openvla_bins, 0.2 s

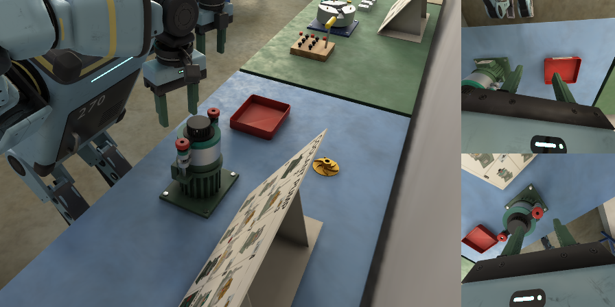R -105 -80 777, -3 77 64, -76 40 -51, 60. L -52 -270 1023, -4 76 65, 69 -45 57, 60. Base. Camera 707, 3 -76 -65

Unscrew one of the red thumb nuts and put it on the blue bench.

129 133 130 128 138 136 138 128 128 128 128 128 128 138 128 128 128
